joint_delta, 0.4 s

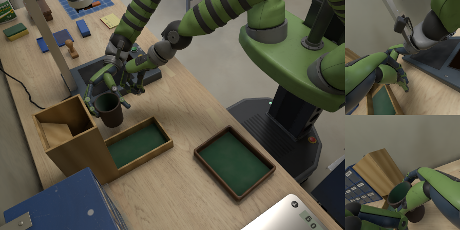R joints -12 54 -27 85 -65 -50 110, 821 -91 1007, 16 89 -42, 99 -13 11, 82, tips 15 -11 145, 23 85 144, 6 85 144. L joints -40 49 -15 89 -42 11 39, 707 -120 1002, 13 -5 -99, -89 43 -14, 6, tips 14 -29 146, 23 -46 143, 7 -53 145. Torso joints 480. Camera 906 468 1656, -29 -53 -80, -85 53 -4

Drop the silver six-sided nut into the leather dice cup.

R500500500500500500500485t500510503i499491499m500495499 L637507679322551660321494t501493500i500502500m500506498
